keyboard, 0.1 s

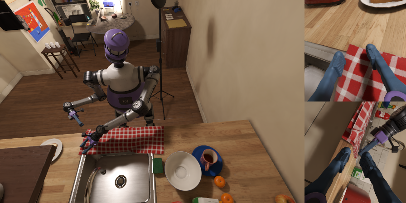R -660 976 580, 68 27 -68, 20 -96 -19, 20. L -569 973 366, -74 47 -48, -55 0 84, 42. Camera 1004, -5 78 63, 100 6 0

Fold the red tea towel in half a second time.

-
